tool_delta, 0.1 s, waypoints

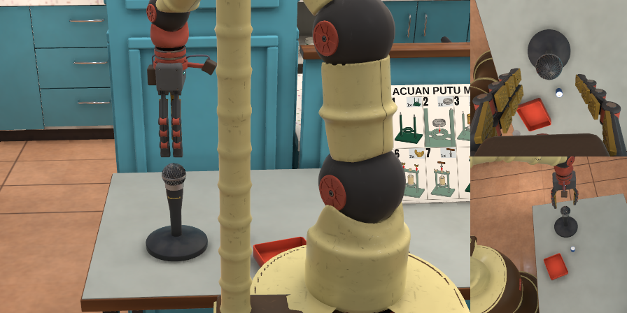R -132 596 1398, 0 100 0, 3 0 100, 80. Camera 855, 0 41 91, 100 0 0

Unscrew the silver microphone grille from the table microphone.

R499499504499499496500
